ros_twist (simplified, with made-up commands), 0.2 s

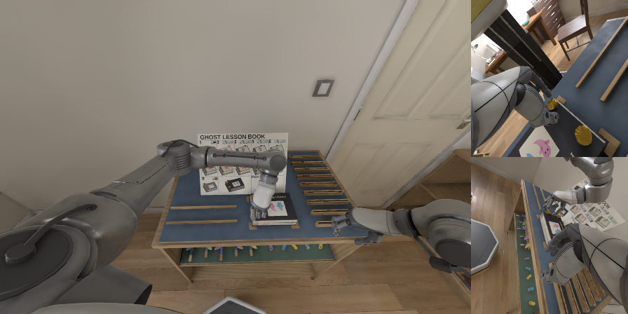R 443 -256 938, 0 0 -100, 29 96 0, 41, tips 14 22 134, 26 79 135, 7 79 135, -11 44 71. L 474 46 873, 0 0 -100, 100 -7 0, 23, tips 14 -23 134, 16 -78 135, 7 -46 76, -11 -45 67. Base. Head 18 41. Camera 135 24 1465, 71 23 -66, 31 -95 0

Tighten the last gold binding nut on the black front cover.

right_twist: {linear: {x: 0.000, y: 0.000, z: 0.000}, angular: {x: 0.00, y: 0.00, z: 0.00}}
right_gripper: {position: 0.040}
right_thumb: {thumb_x: 0.000, thumb_y: 0.000, thumb_z: 0.000}
right_index: {index_x: 0.000, index_y: 0.000, index_z: 0.000}
right_middle: {middle_x: 0.000, middle_y: 0.000, middle_z: 0.000}
right_ring: {ring_x: 0.000, ring_y: 0.000, ring_z: 0.000}
left_twist: {linear: {x: 0.002, y: -0.001, z: 0.001}, angular: {x: 0.00, y: 0.00, z: 0.02}}
left_gripper: {position: 0.024}
left_thumb: {thumb_x: 0.000, thumb_y: 0.000, thumb_z: 0.000}
left_index: {index_x: 0.000, index_y: 0.000, index_z: 0.000}
left_middle: {middle_x: -0.003, middle_y: -0.002, middle_z: 0.007}
left_ring: {ring_x: 0.000, ring_y: 0.009, ring_z: 0.013}
cmd_vel: {linear: {x: 0.000, y: 0.000}, angular: {z: 0.00}}
head: {pan: 0.00, tilt: 0.00}
